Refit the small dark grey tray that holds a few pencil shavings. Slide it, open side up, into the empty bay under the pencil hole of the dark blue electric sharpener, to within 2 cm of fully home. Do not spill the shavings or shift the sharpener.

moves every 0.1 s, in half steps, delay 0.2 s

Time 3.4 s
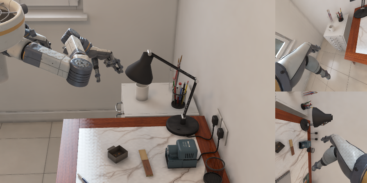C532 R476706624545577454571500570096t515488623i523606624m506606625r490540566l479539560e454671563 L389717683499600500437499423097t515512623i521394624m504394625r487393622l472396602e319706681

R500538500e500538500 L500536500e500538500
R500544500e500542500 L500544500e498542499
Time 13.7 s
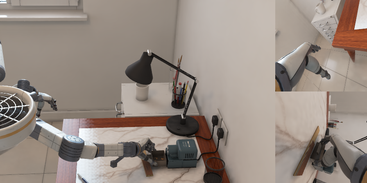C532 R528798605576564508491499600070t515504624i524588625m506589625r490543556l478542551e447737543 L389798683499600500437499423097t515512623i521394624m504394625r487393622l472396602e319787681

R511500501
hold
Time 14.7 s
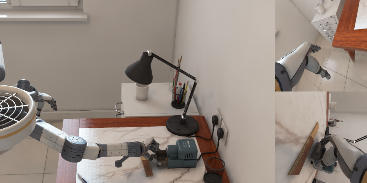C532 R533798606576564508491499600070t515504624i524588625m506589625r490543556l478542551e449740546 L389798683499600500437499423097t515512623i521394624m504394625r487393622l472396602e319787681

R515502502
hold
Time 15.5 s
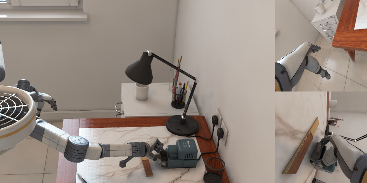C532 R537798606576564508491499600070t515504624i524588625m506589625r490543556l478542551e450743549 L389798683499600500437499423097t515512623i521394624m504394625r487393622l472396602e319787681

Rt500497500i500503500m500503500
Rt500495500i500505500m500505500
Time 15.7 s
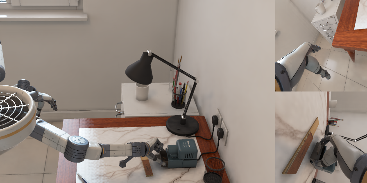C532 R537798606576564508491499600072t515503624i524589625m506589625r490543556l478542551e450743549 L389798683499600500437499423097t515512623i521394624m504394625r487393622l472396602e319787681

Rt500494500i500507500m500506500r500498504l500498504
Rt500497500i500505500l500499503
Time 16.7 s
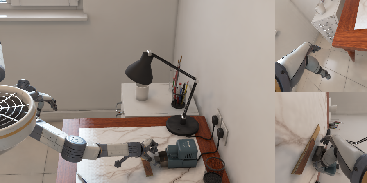C532 R528799605567573512483500599084t515498624i524596625m506596625r490541565l478539558e449740546 L389798683499600500437499423097t515512623i521394624m504394625r487393622l472396602e319787681

Rr500499501
hold
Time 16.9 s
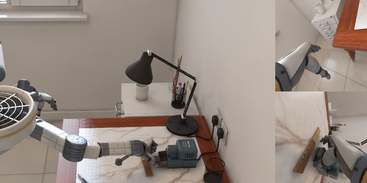C532 R527800605563576512481500598084t515498624i524596625m506596625r490541566l478539559e449740546 L389798683499600500436499423097t515512623i521394624m504394625r487393622l472396602e319787681

Rt500507500i500493500m500494500
Rt500513500i500487500m500488500
Rt500512500i500487500m500488500
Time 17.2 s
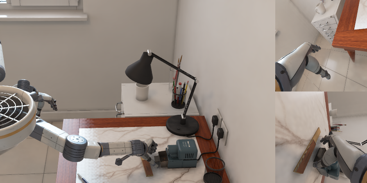C532 R527800605563577512482500598083t515498624i524596625m506596625r490540567l478539559e449740547 L389798683499600500436499423097t515512623i521394624m504394625r487393622l472396602e319787681

Rt500511500i500489500m500489500
Rt500504500i499498500m500498500r500500499l501500500
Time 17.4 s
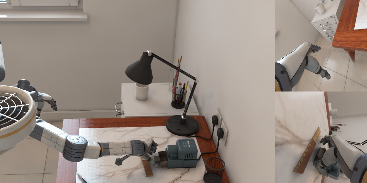C532 R527800605563577512482500598065t515507624i524586625m506587625r490540567l478539559e449740547 L389798683499600500436499423097t515512623i521394624m504394625r487393622l472396602e319787681

Rt500503500i500497500m500496500
Ri500498500m500498500
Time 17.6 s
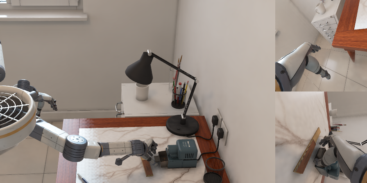C532 R527800605563577512482500598053t515513624i524580625m506581625r490540567l478539559e449740547 L389798683499600500436499423097t515512623i521394624m504394625r487393622l472396602e319787681

Rt500506500i500495500m500495499r500501498l500500499
Rt500502500i500499500m500499500r499500500l500499500
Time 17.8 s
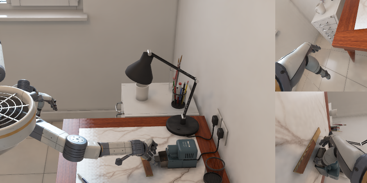C532 R527800605563577512482500598052t515514624i524580625m506580625r490540566l479539559e449740547 L389798683499600500436499423097t515512623i521394624m504394625r487393622l472396602e319787681

Rr500500501
R502500499r500500501l500500501
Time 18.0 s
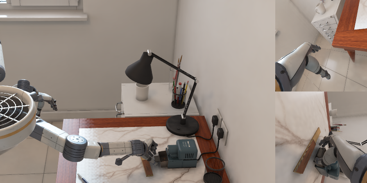C532 R527800605563577512482500598046t515516624i524577625m506578625r490540565l479539559e449740547 L389798683499600500436499423097t515512623i521394624m504394625r487393622l472396602e319787681

R513500501t500499500
R521500503
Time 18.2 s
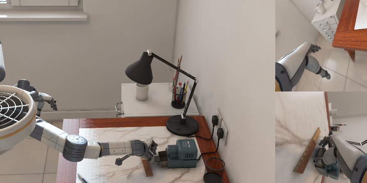C532 R528800605563577512482500598047t515516624i524578625m506578625r490540566l479539559e449740547 L389798683499600500436499423097t515512623i521394624m504394625r487393622l472396602e319787681

R526498504
R528494503
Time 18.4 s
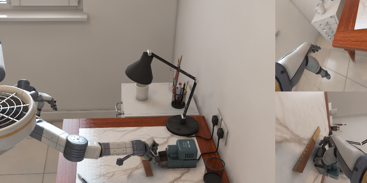C532 R530800605563577512481500598048t515516624i524578625m506579625r490540566l479539560e450742549 L389798683499600500437499423097t515512623i521394624m504394625r487393622l472396602e319787681

R528496503
R525498502
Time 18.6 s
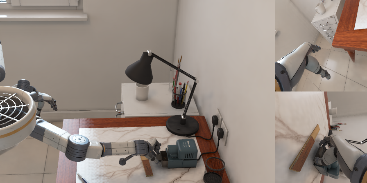C532 R533799605563577512482500598048t515516624i524578625m506579625r490540566l479539560e452743551 L389798683499600500437499423097t515512623i521394624m504394625r487393622l472396602e319787681

R519498503
R513500503
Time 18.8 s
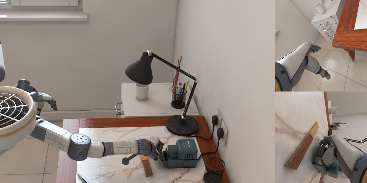C532 R536799605563577512481500598048t515516624i524578625m506579625r490540566l479539560e453745555 L389798683499600500437499423097t515512623i521394624m504394625r487393622l472396602e319787681

hold
hold
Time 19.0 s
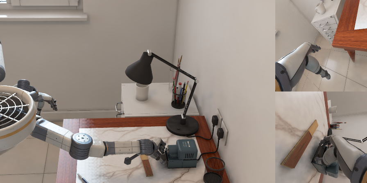C532 R537799606563577512482500598048t515516624i524578625m506579625r490540566l479539560e453746557 L389798683499600500437499423097t515512623i521394624m504394625r487393622l472396602e319787681

hold
hold
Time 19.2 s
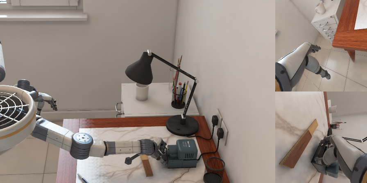C532 R537799606563577512481500598048t515516624i524578625m506579625r490540566l479539560e453746557 L389798683499600500437499423097t515512623i521394624m504394625r487393622l472396602e319787681

R487498497t500497500i500502500m500502500
R470494496t500486500i500514500m500513500
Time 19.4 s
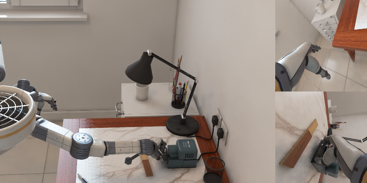C532 R537799606563577512482500598048t515516624i524578625m506579625r490540566l479539560e453746557 L389798683499600500437499423097t515512623i521394624m504394625r487393622l472396602e319787681

R453480494
R440466493500498500500
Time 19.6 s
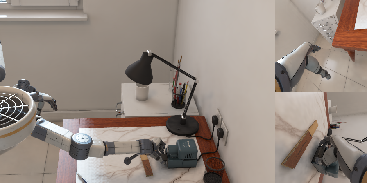C532 R534798605563577512482500598057t515511625i524583626m506583626r490540566l479539560e452744553 L389798683499600500436499423097t515512623i521394624m504394625r487393622l472396602e319787681

R436450492
R443440494
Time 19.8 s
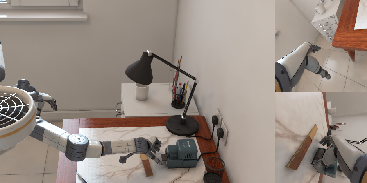C532 R528795605563576512481500598074t515503624i524591625m506591625r490540566l479539560e449739546 L389798683499600500436499423097t515512623i521394624m504394625r487393622l472396602e319787681

R458440497
R473444499
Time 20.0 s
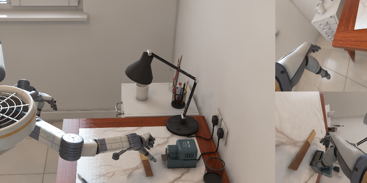C532 R521788604564576512481500598075t515502624i524592625m506591625r490540566l479539560e445733540 L389798683499600500437499423097t515512623i521394624m504394625r487393622l472396602e319787681

R487466499
hold
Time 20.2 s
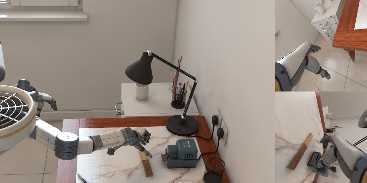C532 R518782604564576512481500598075t515502624i524592625m506591625r490540566l479539560e443729537 L389798683499600500437499423097t515512623i521394624m504394625r487393622l472396602e319787681

hold
hold
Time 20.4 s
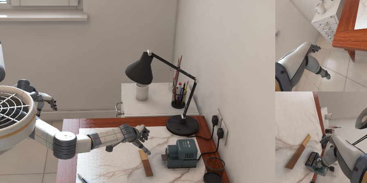C532 R517781604563577512481500598075t515502624i524592625m506591625r490540566l479539560e442729537 L389798683499600500436499423097t515512623i521394624m504394625r487393622l472396602e319787681

hold
hold
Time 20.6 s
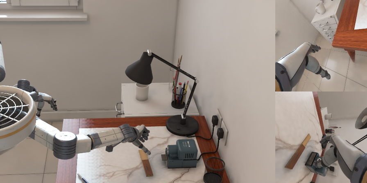C532 R518781604563577512481500598075t515502624i524592625m506591625r490540566l479539560e442729537 L389798683499600500436499423097t515512623i521394624m504394625r487393622l472396602e319787681

hold
hold
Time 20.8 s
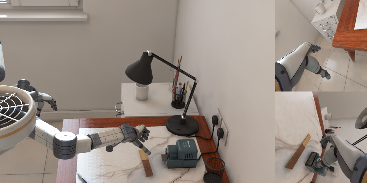C532 R518781604563577512481500598075t515502624i524592625m506591625r490540566l479539560e442729537 L389798683499600500436499423097t515512623i521394624m504394625r487393622l472396602e319787681

hold
hold
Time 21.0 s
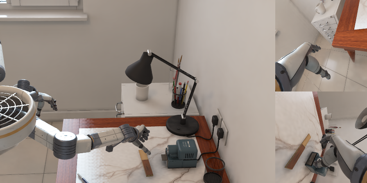C532 R518781604563577512481500598075t515502624i524592625m506591625r490540566l479539560e442729537 L389798683499600500436499423097t515512623i521394624m504394625r487393622l472396602e319787681

hold
hold
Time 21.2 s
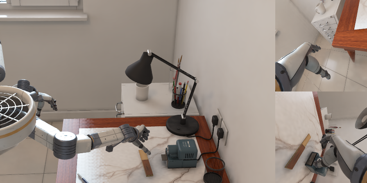C532 R518781604563577512481500598075t515502624i524592625m506591625r490540566l479539560e442729537 L389798683499600500436499423097t515512623i521394624m504394625r487393622l472396602e319787681

done
